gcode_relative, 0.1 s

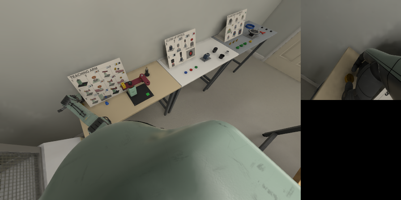R 784 245 12, 0 0 -100, 100 -3 0, 21, tips 22 28 129, 23 84 131, 8 53 90, -13 48 80. Base. Head -34 60. Camera 86 -37 830, 41 -28 -87, -56 -83 0

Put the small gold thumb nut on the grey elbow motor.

G91 G1 X0.0 Y-0.1 Z-3.1 A0.0 B0.0 C0.0 S20.6
